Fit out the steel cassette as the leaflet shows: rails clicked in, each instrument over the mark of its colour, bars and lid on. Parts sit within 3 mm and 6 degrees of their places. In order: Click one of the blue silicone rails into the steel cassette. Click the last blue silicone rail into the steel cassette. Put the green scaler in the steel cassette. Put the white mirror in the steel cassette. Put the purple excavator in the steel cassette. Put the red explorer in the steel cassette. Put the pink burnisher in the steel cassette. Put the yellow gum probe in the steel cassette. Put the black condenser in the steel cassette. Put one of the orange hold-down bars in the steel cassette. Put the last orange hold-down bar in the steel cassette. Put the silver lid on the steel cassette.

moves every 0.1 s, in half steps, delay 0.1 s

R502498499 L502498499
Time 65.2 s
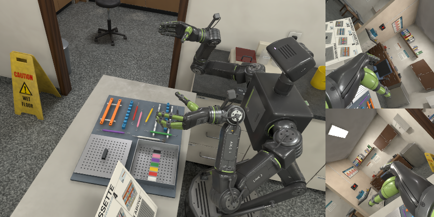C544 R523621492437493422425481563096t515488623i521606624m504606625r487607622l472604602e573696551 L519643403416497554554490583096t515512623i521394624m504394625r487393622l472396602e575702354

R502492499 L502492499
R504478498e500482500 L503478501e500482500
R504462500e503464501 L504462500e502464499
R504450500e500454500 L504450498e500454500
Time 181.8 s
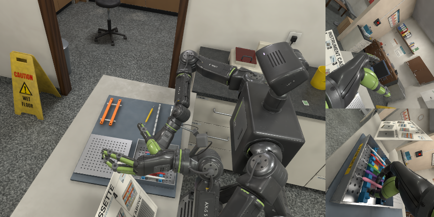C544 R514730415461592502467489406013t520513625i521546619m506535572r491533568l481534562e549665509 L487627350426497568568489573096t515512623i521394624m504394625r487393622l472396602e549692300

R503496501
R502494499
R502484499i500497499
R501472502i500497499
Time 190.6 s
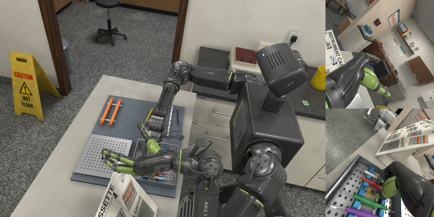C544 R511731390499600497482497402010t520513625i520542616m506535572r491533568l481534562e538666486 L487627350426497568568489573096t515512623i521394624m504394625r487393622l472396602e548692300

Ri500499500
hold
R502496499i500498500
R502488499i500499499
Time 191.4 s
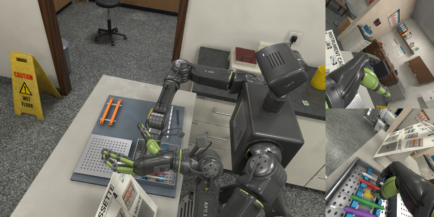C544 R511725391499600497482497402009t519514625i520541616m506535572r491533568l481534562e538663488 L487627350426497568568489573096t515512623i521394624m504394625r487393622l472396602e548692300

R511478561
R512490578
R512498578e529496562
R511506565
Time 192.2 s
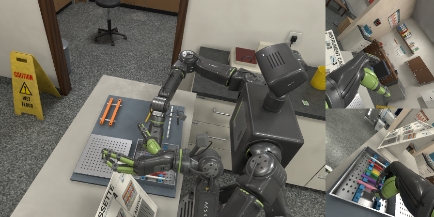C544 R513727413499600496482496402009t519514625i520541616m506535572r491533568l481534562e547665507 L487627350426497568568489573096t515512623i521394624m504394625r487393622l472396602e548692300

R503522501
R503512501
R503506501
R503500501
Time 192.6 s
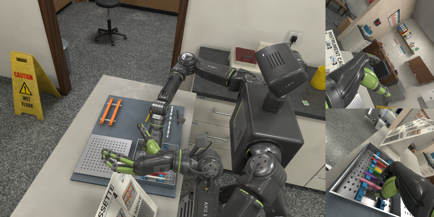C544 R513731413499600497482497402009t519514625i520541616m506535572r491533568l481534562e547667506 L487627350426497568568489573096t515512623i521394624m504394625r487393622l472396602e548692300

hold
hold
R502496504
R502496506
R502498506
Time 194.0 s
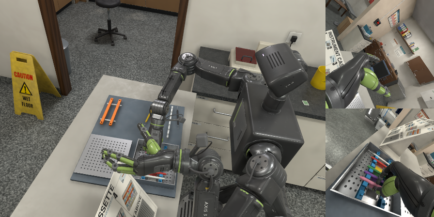C544 R513731414499600497482497402000t517524626i520543616m506535572r491533568l481534562e548667507 L487627350426497568568489573096t515512623i521394624m504394625r487393622l472396602e548692300

Rt501511498i500497499
Rt500512497
Rt501511498i500496498
Rt502511498i500495497
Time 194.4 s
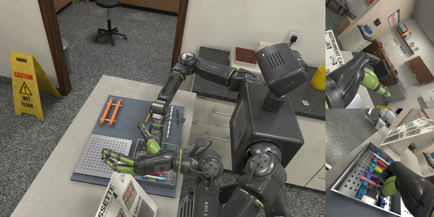C544 R514731414499600497482497402000t517525625i519543617m506535572r491533568l481534562e548667507 L487627350426497568568489573096t515512623i521394624m504394625r487393622l472396602e548692300

hold
hold
hold
hold
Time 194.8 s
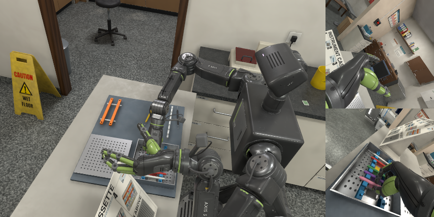C544 R513731414499600497482497402000t519524626i523543617m506535572r491533568l481534562e548667507 L487627350426497568568489573096t515512623i521394624m504394625r487393622l472396602e548692300

R503498501
R499498503
R496498502
hold
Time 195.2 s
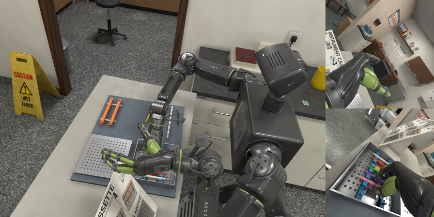C544 R513731414499600497482497402000t519524626i523543617m506535572r491533568l481534562e548667507 L487627350426497568568489573096t515512623i521394624m504394625r487393622l472396602e548692300

hold
R501500502
hold
hold
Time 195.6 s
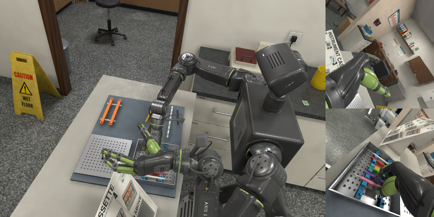C544 R513731414499600497482497402000t519524626i523543618m506535572r491533568l481534562e548667507 L487627350426497568568489573096t515512623i521394624m504394625r487393622l472396602e548692300

Rt502491500i498497498
Rt504489500i498496497
Rt505489500i498496497
Rt501490499i498496497
Rt497495499
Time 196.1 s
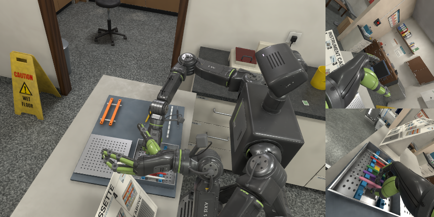C544 R513731414499600497482497402010t523513626i522542616m506535572r491533568l481534562e547667506 L487627350426497568568489573096t515512623i521394624m504394625r487393622l472396602e548692300

Rt496498500
Rt497501500
Ri500498499
Rt500501500
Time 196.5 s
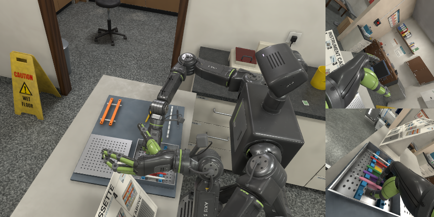C544 R513731414499600497482497402013t519510625i519541615m506535572r491533568l481534562e548667506 L487627350426497568568489573096t515512623i521394624m504394625r487393622l472396602e548692300

Ri500499500
hold
Ri500499500
Ri500499499
hold
R502498499i500500499
R501490497
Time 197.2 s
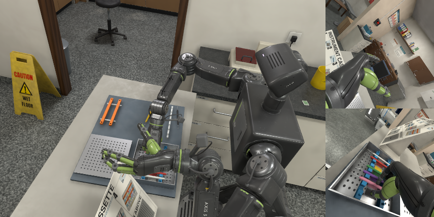C544 R513731414499600497482497402012t519511625i519542616m506535572r491533568l481534562e547667506 L487627350426497568568489573096t515512623i521394624m504394625r487393622l472396602e548692300

R502476499
R503460501500504500500t500502500
R502446510503510501500t500503500
R498442525505520502500i500500501
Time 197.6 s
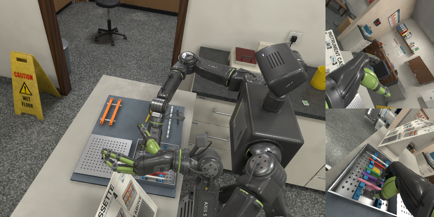C544 R512727414499600497480497402012t519511625i519541615m506536572r491533568l481534562e548665507 L487627350426497568568489573096t515512623i521394624m504394625r487393622l472396602e548692300

R494456553512536502500t499502500e520448526
R491472574515548500500e527448532
R490484576515552500500e528458529
R490494572514552498500e521472519
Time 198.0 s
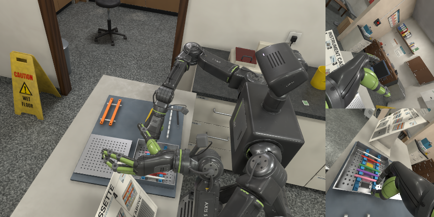C544 R510717427499600506452505412009t518514625i519541616m506536572r491533568l481534562e553652514 L487626350426497568568490573096t515512623i521394624m504394625r487393622l472396602e548692300

R490496568515554495500e518476516
R489496566515554494500
R491498565514552492500
R489498566514552492500
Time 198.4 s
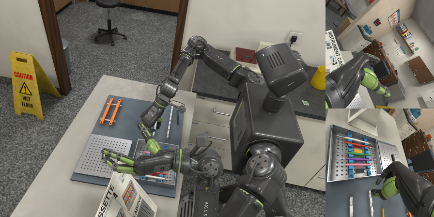C544 R508717442507598516422515439009t518514625i519541616m506536572r491533568l481534562e557648517 L487627350426497568568489573096t515512623i521394624m504394625r487393622l472396602e548692300

R488498564514552492500
R488500564513552490500
R489500566512552488500e501484497
R488500568510552487500
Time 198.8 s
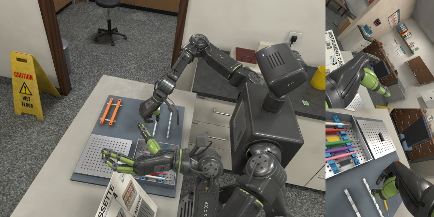C544 R505717456521596519406526476009t518514625i519541616m506536572r491533568l481534562e558646517 L487627350426497568568489573096t515512623i521394624m504394625r487393622l472396602e548692300

R489500570509552485500
R489504575506552484500
R488508577504550485500
R488516577505546487500
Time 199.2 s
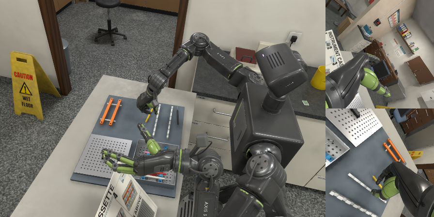C544 R503717472539591512408537515009t518514625i519541616m506536572r491533568l481534562e558646518 L487627350426497568568489573096t515512623i521394624m504394625r487393622l472396602e548692300

R491524565504538489500
R496528545503528492500e495512498 L503498501
R498526529500514496500e494506496
R500520515500504500500e497506499
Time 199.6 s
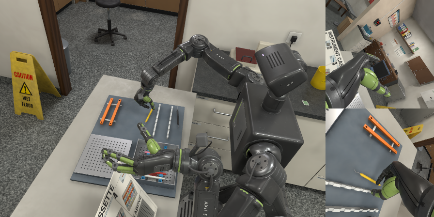C544 R501723484548588503418543539009t518514625i519541616m506536572r491533568l481534562e558649518 L487627350426497568568489573096t515512623i521394624m504394625r487393622l472396602e548692300

R501510506e497506499
Re497506499
R502496499500500500500
R503498501
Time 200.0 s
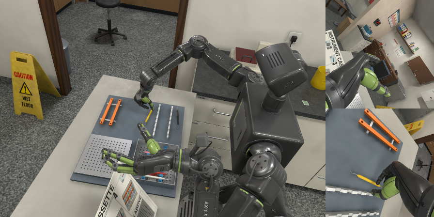C544 R501725485548588502419543539009t518514625i519541616m506536572r491533568l481534562e558650519 L487627350426497568568489573096t515512623i521394624m504394625r487393622l472396602e548692300

R503504501
R502516499
R502530499
R500540500
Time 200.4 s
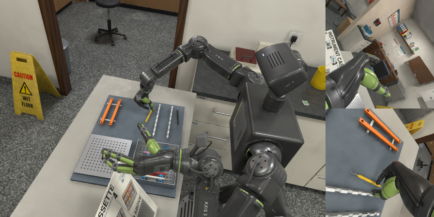C544 R501728485548588502419543539009t518514625i519541616m506536572r491533568l481534562e557652518 L487627350426497568568489573096t515512623i521394624m504394625r487393622l472396602e548692300

R500538500
R503530501
R502518499
R502508499
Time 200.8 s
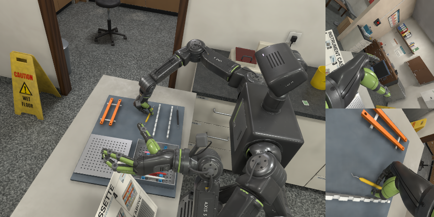C544 R500735485548588502419543539009t518514625i519541616m506536572r491533568l481534562e556656518 L487627350426497568568489573096t515512623i521394624m504394625r487393622l472396602e548692300

hold
R503498501
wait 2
R503500501i500501500
Ri500502501
Ri500502500
hold
Ri500502501
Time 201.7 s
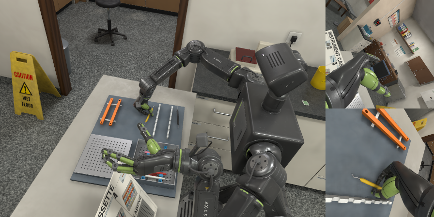C544 R501736485548588502419543539009t518514625i520541615m506536572r491533568l481534562e556656518 L487627350426497568568489573096t515512623i521394624m504394625r487393622l472396602e548692300

hold
Rt499508500i500501501
hold
Rt499508500i500500501
R502500499t500508500
Rt500508499
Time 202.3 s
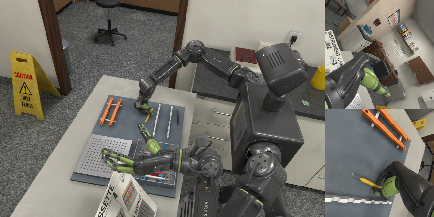C544 R500736485548588502419543539002t517521625i520541616m506536572r491533568l481534562e556656518 L487627350426497568568489573096t515512623i521394624m504394625r487393622l472396602e548692300

Rt501508499
hold
Rt502507499
Rt503507499
Ri500501500
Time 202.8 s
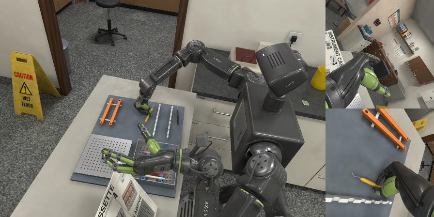C544 R500736485548588502419543539001t517523626i520541616m506536572r491533568l481534562e556656518 L487627350426497568568489573096t515512623i521394624m504394625r487393622l472396602e548692300

Rt503507499
Rt503507499
Ri500501500
R500498500
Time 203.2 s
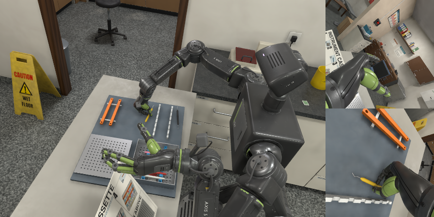C544 R501736485548588502419543539001t518523626i520542616m506536572r491533568l481534562e556656518 L487627350426497568568489573096t515512623i521394624m504394625r487393622l472396602e548692300

R500490500i500501501
R500478500i500499500
R503464501e502476499
R504460500t500504499i500497499e505476502
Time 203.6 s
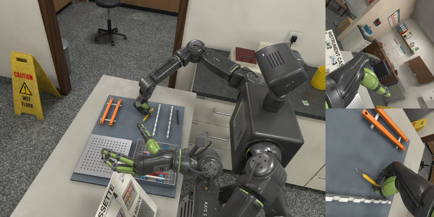C544 R500733485548588502419543539000t520525625i520544617m506536572r491533568l481534562e557653518 L487627350426497568568489573096t515512623i521394624m504394625r487393622l472396602e548692300

R504466500
R503480501t499505499
R501490502t498505499i500496498
Ri500496497
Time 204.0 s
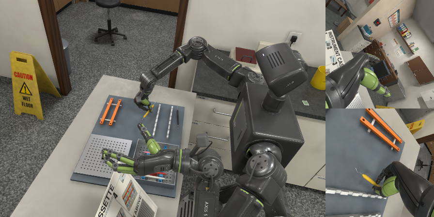C544 R501728485548588502419543539000t519525625i520543617m506536572r491533568l481534562e557651518 L487627350426497568568490573096t515512623i521394624m504394625r487393622l472396602e548692300

hold
hold
R504480498500496500500
R503464492501488502500
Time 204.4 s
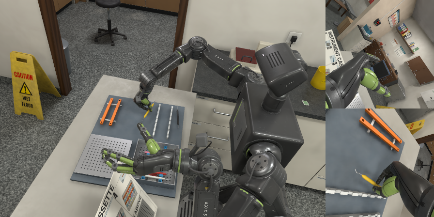C544 R500727485548588502419543539000t518524625i519543616m506535572r491533568l481534562e557651518 L487627350426497568568489573096t515512623i521394624m504394625r487393622l472396602e548692300

R505460467502476506500
R509464441504466509500
R512474423502460510500e488480481
R514486416500456511500e484484479
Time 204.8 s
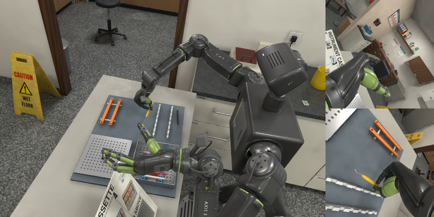C544 R501720478543589511412539526000t518524625i519543616m506535572r491533568l481534562e557647518 L487627350426497568568490573096t515512623i521394624m504394625r487393622l472396602e548692300

R514496417500454511500e482492478
R512498423498454512500
R512498427497454512500
R514498431497454512500
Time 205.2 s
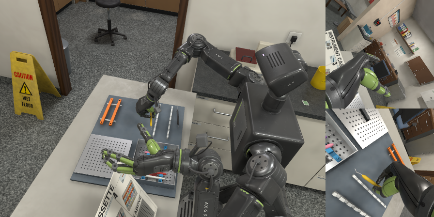C544 R503719458527593526405530490000t518524625i519543616m506535572r491533568l481534562e553645512 L487627350426497568568489573096t515512623i521394624m504394625r487393622l472396602e548692300

R514498433496454511500
R514498433496454511500e488498483
R513498433494454511500
R513498433491454510500
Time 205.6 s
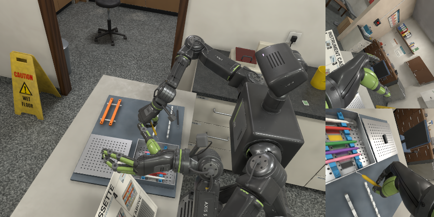C544 R505719443509595530413522457000t518524625i519543616m506535572r491533568l481534562e550645508 L487627350426497568568489573096t515512623i521394624m504394625r487393622l472396602e548692300

R512498436491454510500
R512498436491454510500
R513498433491454508500
R514498433490456507500e486508482
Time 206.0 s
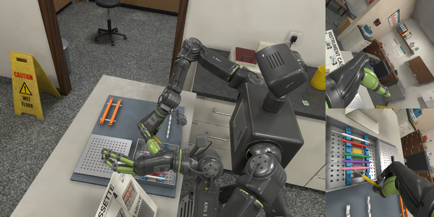C544 R507719428492597525432513428000t518524625i519543616m506535572r491533568l481534562e548648505 L487627350426497568568489573096t515512623i521394624m504394625r487393622l472396602e548692300

R513498429490456507500e483508477
R512500427489454505500e482512473
R512506427489456505500e480518469
R510508428489460505500e479516461
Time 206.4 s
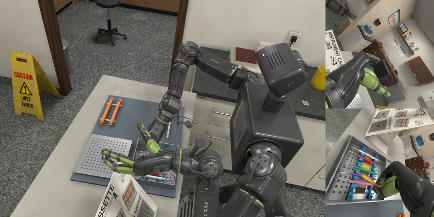C544 R509719412482597513461505408000t518524625i519543616m506535572r491533568l481534562e543650499 L487627350426497568568489573096t515512623i521394624m504394625r487393622l472396602e548692300

R510514439490468502500
R508518453492476501500
R506518469
R505516482498496501500
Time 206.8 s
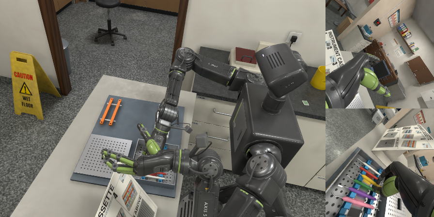C544 R510723399478598503482499402000t518524625i519543616m506535572r491533568l481534562e540655492 L487627350426497568568489573096t515512623i521394624m504394625r487393622l472396602e548692300

R505508491
hold
hold
R501508502500498500500
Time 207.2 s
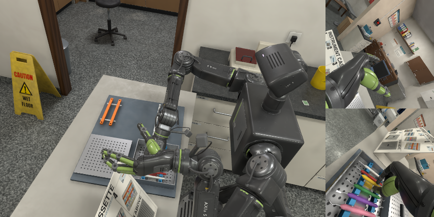C544 R511725397478598502483498402000t518524625i519543616m506535572r491533568l481534562e540656491 L487627350426497568568489573096t515512623i521394624m504394625r487393622l472396602e548692300

R503518501500496500500
R503518501
R503514501
R503510501
